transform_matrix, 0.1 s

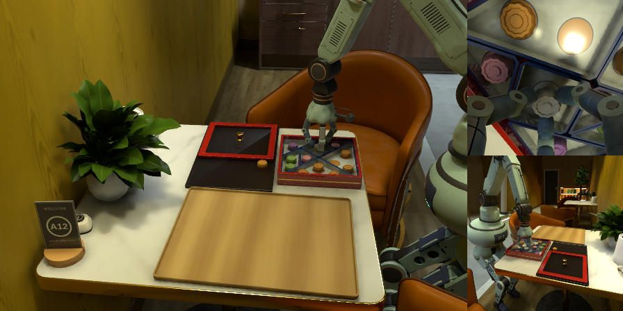R 367 -117 794, 0 0 -100, 71 70 0, 25, tips 0 -19 147, 19 11 146, -18 11 146. Base. Camera 216 1231 1538, 26 -82 -50, -96 -29 -2
matrix: -0.700 0.714 -0.005 0.367 0.714 0.700 -0.001 -0.117 0.003 -0.004 -1.000 0.794; gripper: 0.025; thumb: 0.000 -0.019 0.147; index: 0.019 0.011 0.146; middle: -0.018 0.011 0.146
base: 0.000 0.000 0.000

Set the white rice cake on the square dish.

matrix: -0.700 0.714 -0.004 0.367 0.714 0.700 -0.001 -0.117 0.002 -0.003 -1.000 0.792; gripper: 0.011; thumb: 0.000 -0.014 0.145; index: 0.012 0.007 0.144; middle: -0.011 0.008 0.143
